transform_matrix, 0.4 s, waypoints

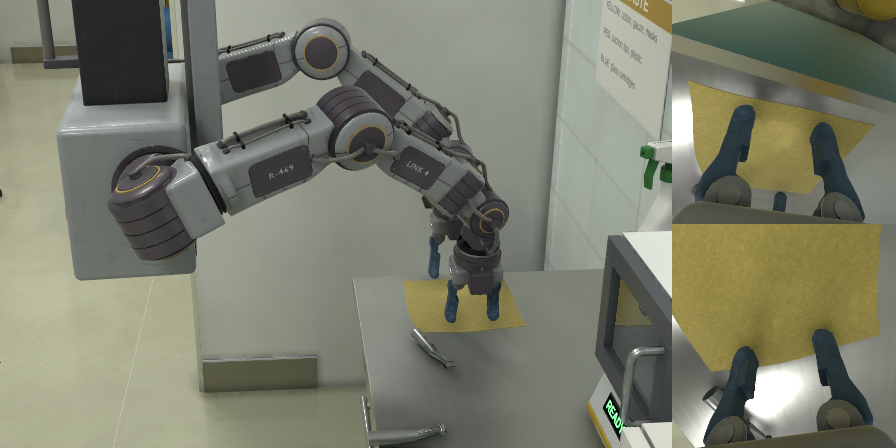R 481 -37 25, 0 13 -99, 100 -4 0, 48. L 486 107 26, -1 -14 -99, 100 -3 0, 49. Base. Camera 121 -1342 773, 11 91 -41, 99 -12 -1
right matrix: 0.035 0.999 0.002 0.481 0.991 -0.035 0.133 -0.037 0.133 -0.003 -0.991 0.025; gripper: 0.048
left matrix: 0.032 0.999 -0.007 0.486 0.990 -0.033 -0.138 0.107 -0.138 -0.002 -0.990 0.026; gripper: 0.049
base: 0.000 0.000 0.000

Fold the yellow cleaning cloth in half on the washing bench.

right matrix: 0.035 0.999 0.005 0.481 0.990 -0.036 0.133 -0.036 0.133 0.000 -0.991 0.016
left matrix: 0.032 0.999 -0.003 0.487 0.990 -0.032 -0.138 0.106 -0.138 0.001 -0.990 0.015
